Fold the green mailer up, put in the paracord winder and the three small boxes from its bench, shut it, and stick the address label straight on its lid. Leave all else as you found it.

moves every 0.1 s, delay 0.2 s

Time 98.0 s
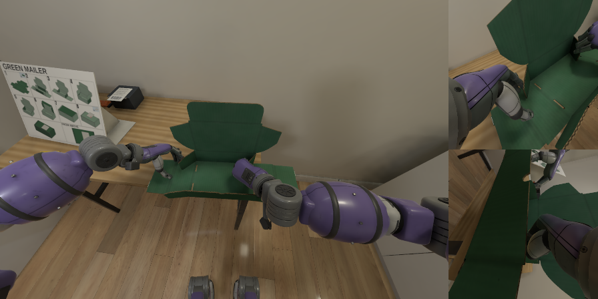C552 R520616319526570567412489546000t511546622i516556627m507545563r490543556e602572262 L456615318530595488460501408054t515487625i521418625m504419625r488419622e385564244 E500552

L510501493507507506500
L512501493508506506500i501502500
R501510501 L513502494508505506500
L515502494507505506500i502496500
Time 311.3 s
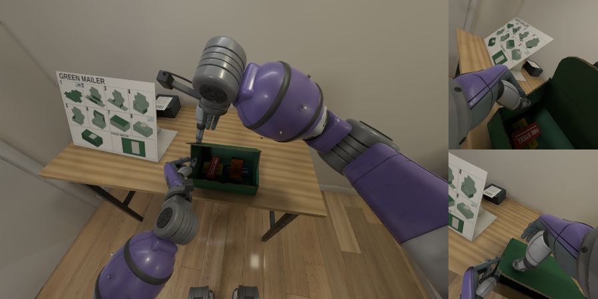C550 R484573328472596490511513599055t515512624i521582625m504582625r488583622e563556297 L472601323541538583590500456000t518463625i517450625m506455563r490457555e429603217 E500550

R499505494
R499505493501501500500
R499506492502501499500t499496500
R499507493503500499500t499495500
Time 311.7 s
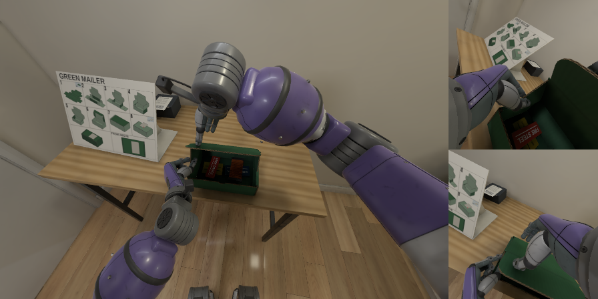C550 R484575326472596490511513599053t516514624i521582625m504582625r488583622e563557296 L472602323541539583590500456000t517463625i517450625m506455563r490457555e429603217 E500550

R499508493
R500510494502500500500t498495500
R500510495503501499500t497495500
R500511495503501499500
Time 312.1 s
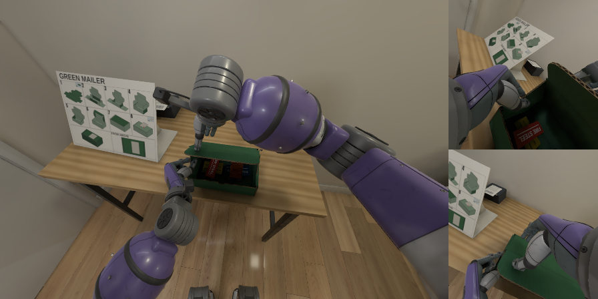C550 R484576323473596493512510599055t517512624i521582625m504582625r488583622e563558296 L472602323541539583590500456000t516463625i517450625m506455563r490457555e429603217 E500550

R499511496504501499500t495499500
R500512496504501499500
R500512497505501499500t495503500 Lt503484494
R500512498505501499500t495504500
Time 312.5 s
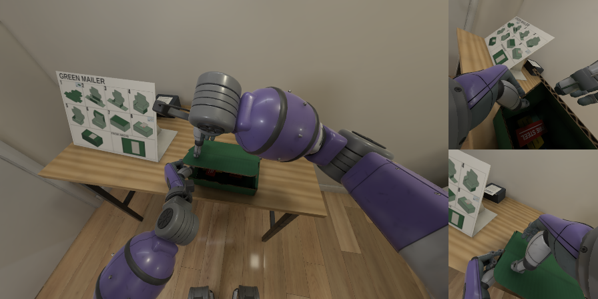C550 R483580321473596497513506599061t517506624i521582625m504582625r488583622e563561295 L472602323541539583590500456000t514463625i517450625m506455563r490457555e429603217 E500550

R500509499t495506500 Lt504483494
R501506499502500499500t495507500
R501504500t495508500
Rt495508500
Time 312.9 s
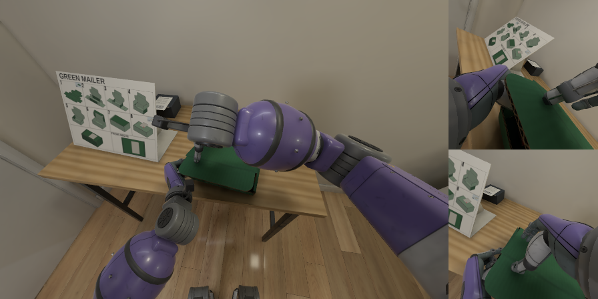C550 R483583320474596502514502599062t516506624i521582625m504582625r488583622e563562294 L472602323541539583590500456000t513463625i517450625m506455563r490457555e429603217 E500550

Rt495508500
R501502502500500500500t495508500
R501499503499500500500t496508500 Lt506483494i502510496
R501497503498499500500
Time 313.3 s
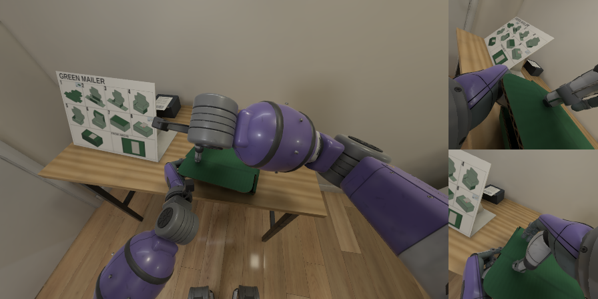C550 R483583320474596502514501599058t515509624i521582625m504582625r488583622e563563294 L472602323541539583590500456000t513463625i517450625m506455563r490457555e429603217 E500550

R500497502498499500500
R500496502498499500500t499501499
R499495502498499500500t500498500
R499495502498499500500t501496500
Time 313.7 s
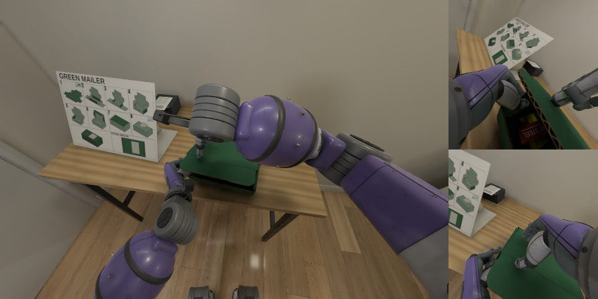C550 R484581321473596499514505599050t512517624i521582625m504582625r488583622e563562294 L472602323541538583590500456000t514462624i517449625m506455563r490457555e429603217 E500550

R500495502t502494500e501494503
R501494503499500501500t502494500
R501494504498500501500t502494500 Li502513495
R500495503t502495500
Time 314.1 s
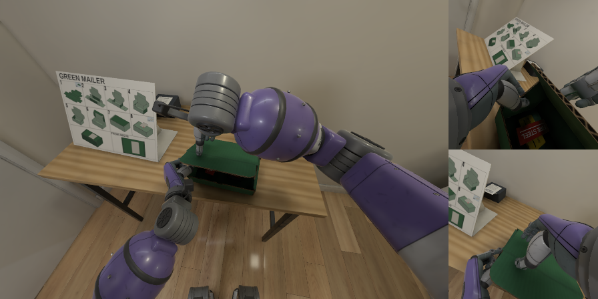C550 R483579321473596496512508599051t513516624i521582625m504582625r488583622e563560295 L472602323541538583590500456000t515461624i517448626m506455563r490457555e429603217 E500550

R500495503499499500500t502495500
R500496503499499500500
R500496504498500500500
R500496505t500498501
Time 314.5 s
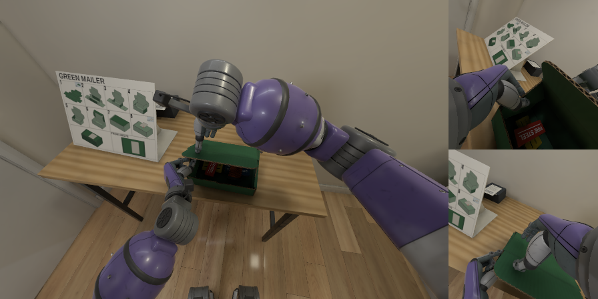C550 R484577323473596494512510599056t515511624i521582625m504582625r488583622e563558295 L472602323541539583590500456000t516461624i517448626m506455563r490457555e429603217 E500550

R501496505499499500500
R501496505499499500500 L500500500
R501496505t499500500
R501497505499500500500t500501500
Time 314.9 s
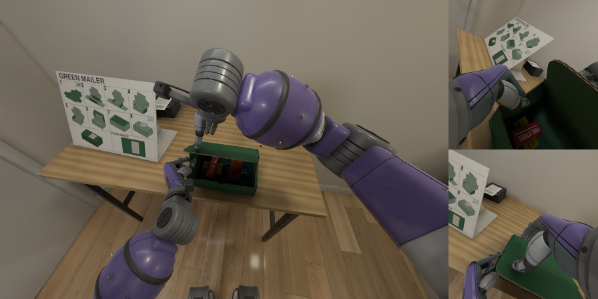C550 R484575325473596491511512599058t515509625i521582625m504582625r488583622e563557296 L472602323541539583590500456000t517461624i517448626m506455563r490457555e429603217 E500550

R501497505
R501497505t500502499 Lt501485494
R501498504
R500499503t500501500
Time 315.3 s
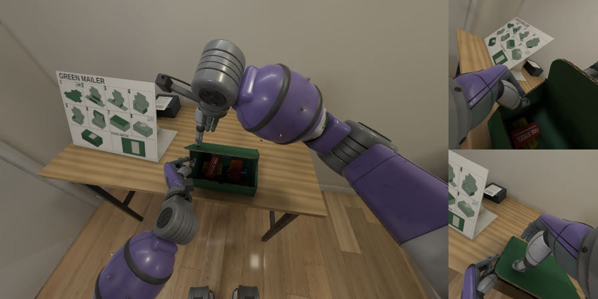C550 R484574327473596490511513599057t515510625i521582625m504582625r488583622e563556297 L472602323541539583590500456000t517461624i517448626m506455563r490457555e429603217 E500550

hold
hold
hold
R500503503495502504500
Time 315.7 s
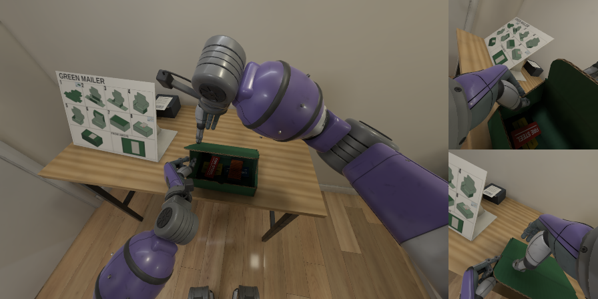C550 R484573328473596490511513599056t515511625i521582625m504582625r488583622e563556297 L472602323541539583590500456000t517461624i517448626m506455563r490457555e429603217 E500550

R500507506491503507500
R500510508488504508500
R499510508488504508500
R498509508489504508500
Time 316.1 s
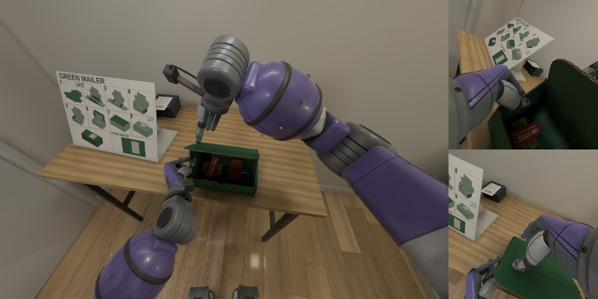C550 R484575329467593483512522597056t515511625i521582625m504582625r488583622e563557296 L472602323541539583590500456000t517461624i517448626m506455563r490457555e429603217 E500550

R499509508489504508500
R499509508489504508500 Lt500486495
R499509508489504508500
R499509508489504508500
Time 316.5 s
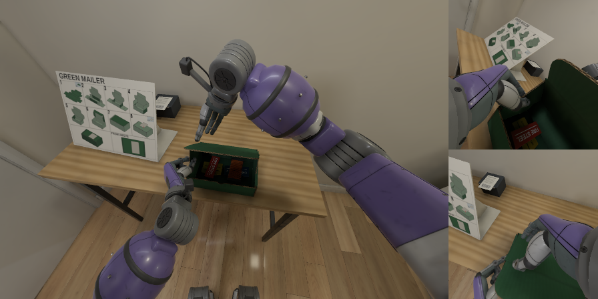C550 R483578332455584470514540591056t515511625i521582625m504582625r488583622e563561295 L472602323541539583590500456000t517461624i517448626m506455563r490457555e429603217 E500550

R499509507489504508500
R499509507489504508500
R499509507489504508500
R499506504493503505500
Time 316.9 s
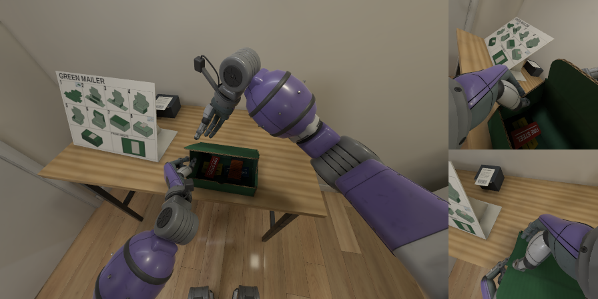C550 R482582335444573460514556582056t515511625i521582625m504582625r488583622e562564293 L472602323541539583590500456000t517461624i517448626m506455563r490457555e429603217 E500550

hold
R500500500
hold
hold
Rt500494500i500508499m500504500r500501500
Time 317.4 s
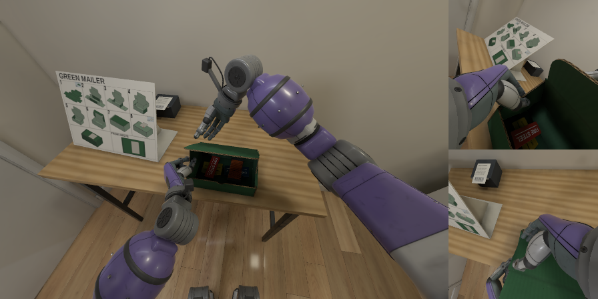C550 R482583336439566456513563577056t515511625i521582625m504582625r488583622e561566292 L472602323541539583590500456000t517461624i517448626m506455563r490457555e429603217 E500550

Rt499479498i500524495m500517498r500509499
Rt500463491i500535489m500528494r499526495
Rt499462484i500533486m500535488r500537488
Rt500473483i500524486m500530486r500535485
Rt499489491 Lt499485494
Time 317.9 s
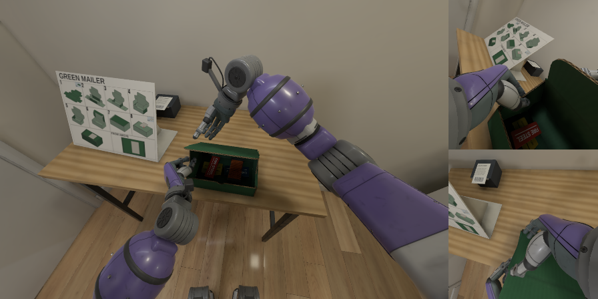C550 R482583336439566456513563577096t515490623i521606621m504599623r488594621e561566292 L472602323541539583590500456000t517461624i517448626m506455563r490457555e429603217 E500550

Rt501496496m500509494r500510493
Rt501499498r500504497
Rt501502501i500497502m500499501r500499501
R500503498t500503502i500498501m500499501
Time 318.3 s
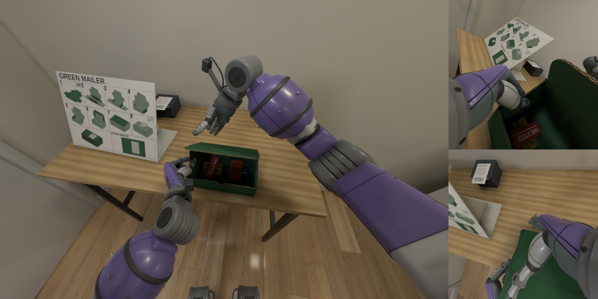C550 R482583336439566456513563577096t514464608i521630607m504629609r487629606e561566292 L472602323541539583590500456000t516461624i517448626m506455563r490457555e429603217 E500550

R499506495t500509506i500495503m500497501
R499508494t499500500i500501500m500500501
R499507493t500505503i500498502m500498501e504503497
R499507493t500497498i500501500m500500501
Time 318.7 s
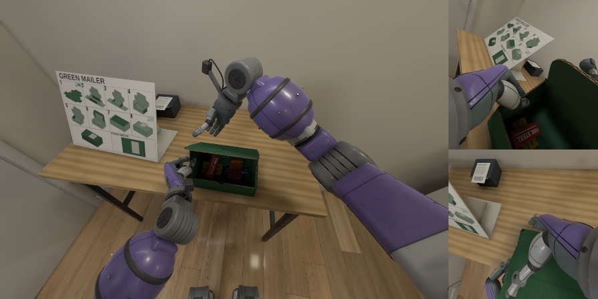C550 R481585335439566456513563577096t515468610i521627608m504628610r488628607e561567292 L472602323541539583590500456000t516461624i517448626m506455563r490457555e429603217 E500550

R499508493t500501501i500499501m500499501
R498508494t500497498i500501500
R499506494
R499504496
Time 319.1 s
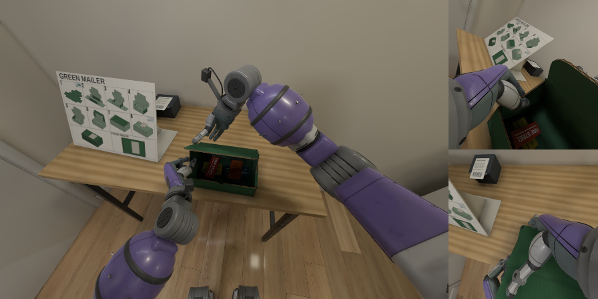C550 R481588332439566456513563577096t515469610i521627609m504627611r488628607e563569290 L472602323541539583590500456000t516461624i517448626m506455563r490457555e429603217 E500550

hold
R500500500t500499500m500501500
hold
Lt500482493i503517493r500500501
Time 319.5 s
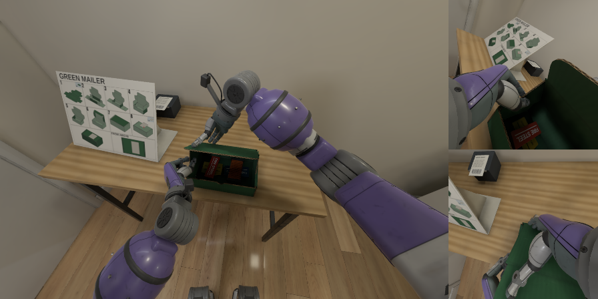C550 R481590331439566456513563577096t515467609i521627609m504627611r488628607e563570289 L472602323541539583590500456000t516461624i517448626m506455563r490457555e429603217 E500550

R500501499500499499500 Lt501473488i505526487m500500501
R500502498500499498500 Lt502470485i506529484
R499503497502498497500 Lt502470485i506530484
R499504496503497495500 Li506529484m500500499
R498504495504496494500 Lt502469485
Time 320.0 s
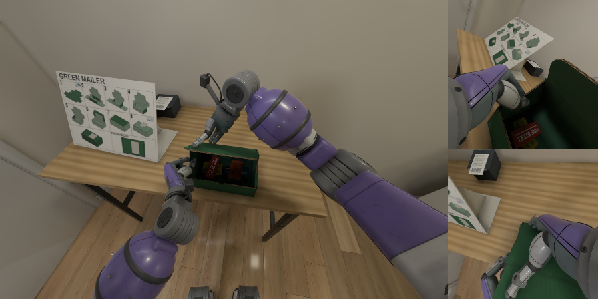C550 R481590330440567456513562577096t515466609i521627609m504628611r488628607e563570289 L472602323541539583590500456000t516461624i517449625m506455563r490457556e429603217 E500550

R498504495504496494500r499499501
R499504497504497495500t498502501r500500501
R499505498504497495500
R499506498503497495500t497503502
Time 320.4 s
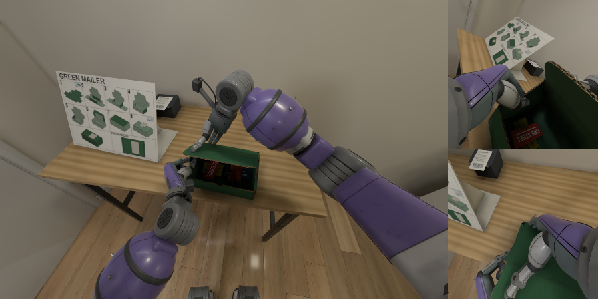C550 R481592329448574457514557581096t517465608i521627609m504628611r488628607e562569290 L472602323541539583590500456000t515461624i517449625m506455562r490457556e429603217 E500550

R499506498503497495500t496504502
R500506498503497495500r500499500
R500506498504498496500t496505503
R500506498503498497500t495506504
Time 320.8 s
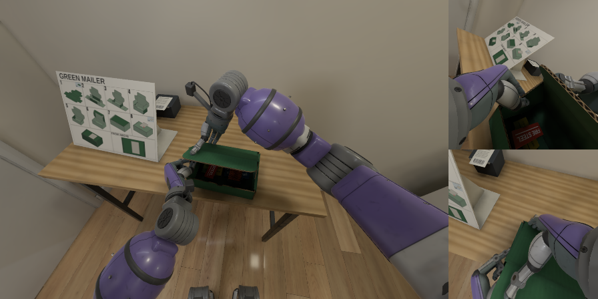C550 R481593328455578457514553583096t517464607i521627609m504628611r488628607e560568291 L472602323541539583590500456000t515461624i517449625m506455562r490457556e429603217 E500550

Rt497504503i500498501m500499500
Rt498506504i500496502m500497500
R501504499501500500500t498509506i500495503m500496501
Ri500496503
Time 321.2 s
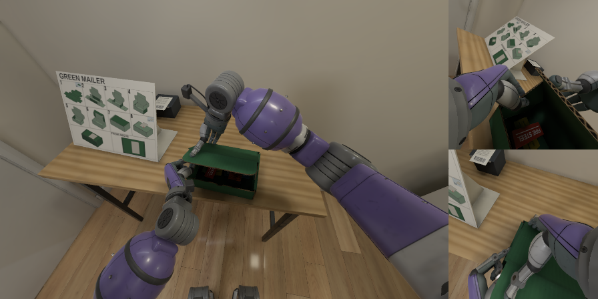C550 R481594328458581458514551585096t517464606i521626610m504628611r488628607e560567292 L472603323541539583590500456000t515461624i517449625m506455562r490457556e429603217 E500550

R501504500500501500500t498511507i500496502m500497502 L499495501503502499500
R501504501499502500500 L499494502505503497500
R501504501499503500500t498509506i500499500 L499494502506503497500
R502505501499503499500t498507505m499498501 L500494501506503497500
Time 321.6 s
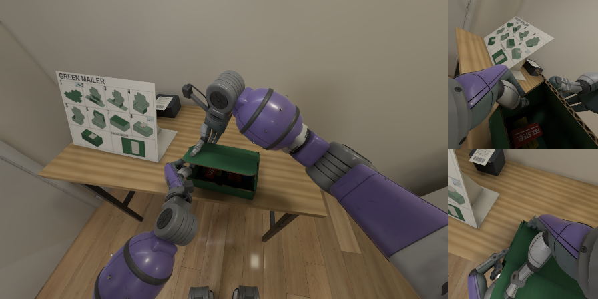C550 R481593328458580458515552584096t518465608i521620613m505626611r488628607e560567292 L472602323542537583589500455000t515461624i517449625m506455562r490457556e429603216 E500550

R502506501498503499500t498507505i500501500 L500493501506504497500
R502506501498503499500 L499493501506504497500
Rt498506504i500501499 Le492498500
Ri500502499m498499501 L499494499502501499500
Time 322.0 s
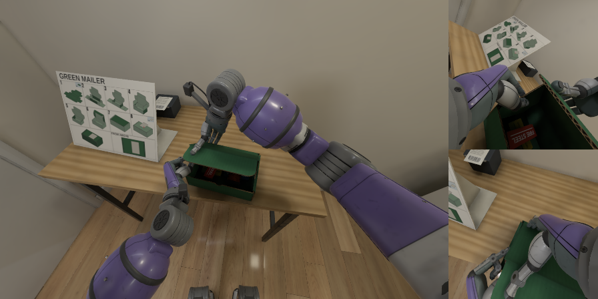C550 R481593329457579457518554582096t517466608i521621613m506626611r488627607e559567292 L472600324547528583587500451000t514461624i517449625m506455562r490457556e426602215 E500550

Rt498504503i500503499m498500501 Lt506469485i506528485
Rt498504503i500503499
Rt498504503
Ri500501499
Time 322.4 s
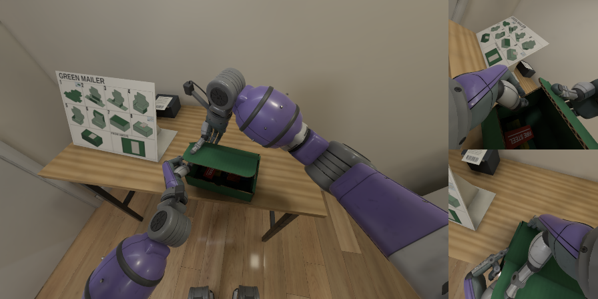C550 R482593329457580458519554582096t517464607i521623612m506626611r488627607e559567292 L472599324549526583586500450000t513461624i517449625m506455562r490457556e424601215 E500550

R501504499501501499500t498508506i500496502m499496503r500493506
R501502498503502498500t498516510i500491505m499493504 L500498500
R501500497505504498500t499525513i500486506m499490504 Lt507469484
R501499496506504498500t499526514i500488505m499491504r499494504
R501500497505503498500t499520511i500494503r499495503
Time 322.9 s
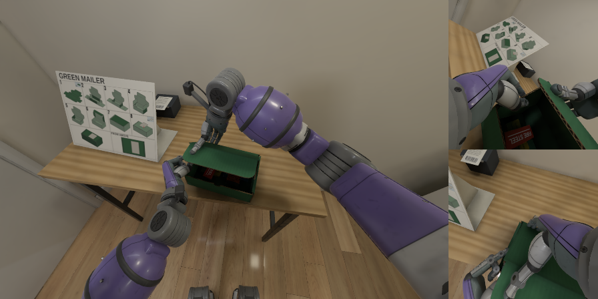C550 R482593329457581460520552583096t517465608i521620614m505625613r488625610e559566292 L472599324549526584586500450000t513461624i517449625m506455562r490457556e424601215 E500550

R501502499503502498500t499512506i500501500m499498501
Rt499506503i500504499m499499501r500496502
Rt499500500i500506498m499501501r500496502
Rt499497498i500507498m499502500
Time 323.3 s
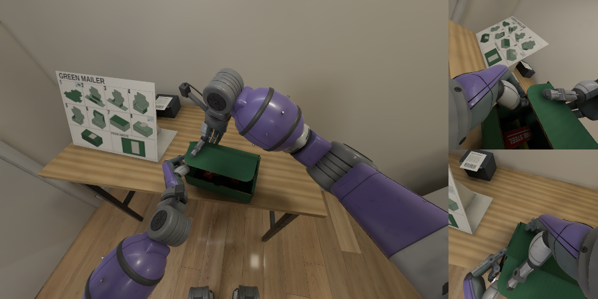C550 R482592329458584466524547585096t516478617i521610619m505618616r488620614e560567292 L472598324549526584586500450000t514461624i517449626m506455562r490457556e425601215 E500550

hold
R500502499501501500500i500502499
R501500498503501499500
R501499498505500498500 Lt508469485
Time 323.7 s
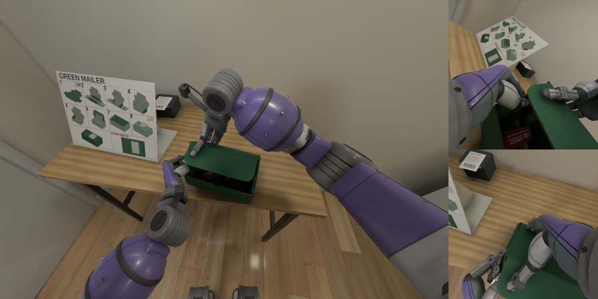C550 R482592329458584467525546585096t517475615i521618616m504619616r488619614e560567292 L472598324549526584586500450000t514461624i517449625m506455562r490457556e424601215 E500550

R501498498506500498500
R501498498506500498500
R502498498506500498500
R502499498505500499500
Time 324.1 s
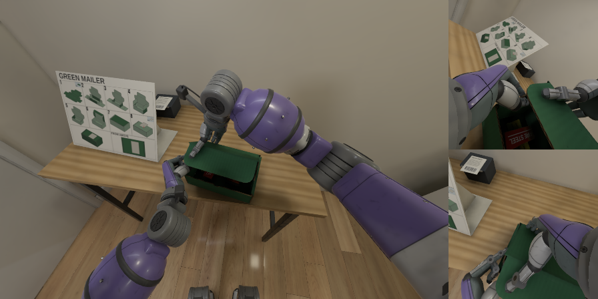C550 R482591328459587471526541587096t517474615i521618616m504620616r488617615e561566292 L472598324549526583586500450000t515461624i517449625m506455562r490457556e424601215 E500550

hold
R500501499t498504502i500497502m500497502r500497502
hold
hold
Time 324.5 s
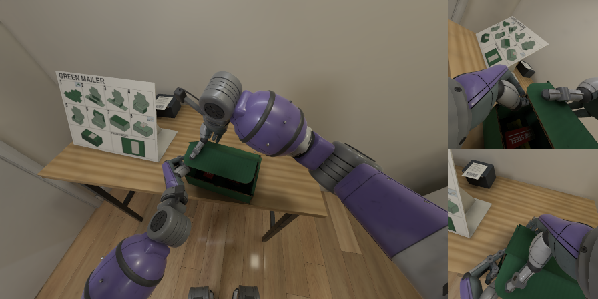C550 R483590328460589476527536590096t517474615i521618616m504620616r488616616e561566292 L472598324549526583586500449000t515461624i517449625m506455562r490457556e424601215 E500550

R500501499504500499500e503497501
R500500498506500498500
R500499497508500497500
R500500497508500497500
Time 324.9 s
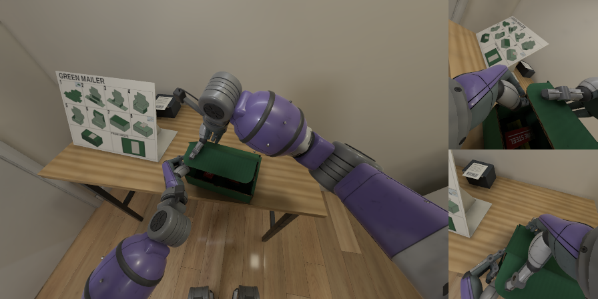C550 R483590327461589478527534590096t518476616i521615618m504617618r488614617e562566292 L472599324549526583586500450000t515461624i517449625m506455562r490457556e424601215 E500550

R500501498508500498500
R500501498507500498500
hold
hold
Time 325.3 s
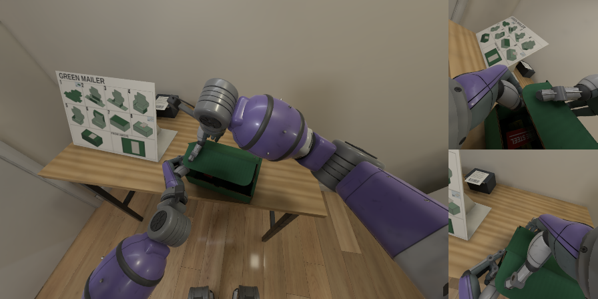C550 R482589327463592487528524593096t519478616i521615618m504617618r488614618e562565292 L472598324549526583586500449000t515461624i517449625m506455562r490457556e424601215 E500550

hold
hold
hold
hold
hold
Lt509469484i506527486
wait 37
Ri501495503m500494504r500488504 Lt510468483
Rm500493504r499487504
